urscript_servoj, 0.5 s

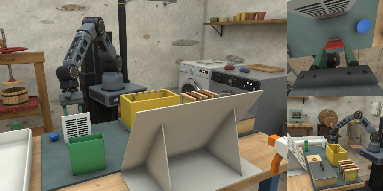R joints 51 37 95 13 39 -48, 411 -393 87, 22 -5 -97, -21 -98 0, 49. Torso joints 492. Base. Camera 1306 -671 441, -77 57 -29, 60 80 -1
servoj([0.8921, 0.6407, 1.6499, 0.2235, 0.6849, -0.8402])
rq_move(122)
set_torso([0.492])
set_base([0.000, 0.000, 0.0000])

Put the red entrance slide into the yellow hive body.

servoj([0.8626, 0.3625, 1.9331, 0.2174, 0.6768, -0.8072])
rq_move(150)
